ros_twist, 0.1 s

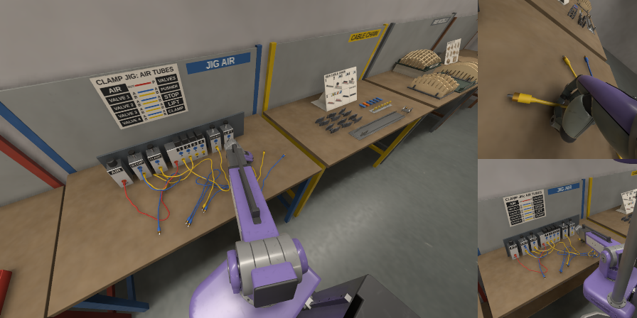R 555 -406 -6, 9 4 -99, -36 -93 -7, 0, tips 17 40 102, 20 53 103, 7 32 70, -8 29 64, -17 31 57. Base. Camera 16 117 838, 51 -45 -73, -66 -75 0

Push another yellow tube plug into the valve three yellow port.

twist: {linear: {x: 0.000, y: 0.000, z: 0.000}, angular: {x: 0.00, y: 0.00, z: 0.00}}
gripper: {position: 0.000}
thumb: {thumb_x: 0.000, thumb_y: 0.000, thumb_z: 0.000}
index: {index_x: 0.000, index_y: 0.000, index_z: 0.000}
middle: {middle_x: 0.000, middle_y: 0.000, middle_z: 0.000}
ring: {ring_x: 0.000, ring_y: 0.000, ring_z: 0.000}
little: {little_x: 0.000, little_y: 0.000, little_z: 0.000}
cmd_vel: {linear: {x: 0.000, y: 0.000}, angular: {z: 0.00}}
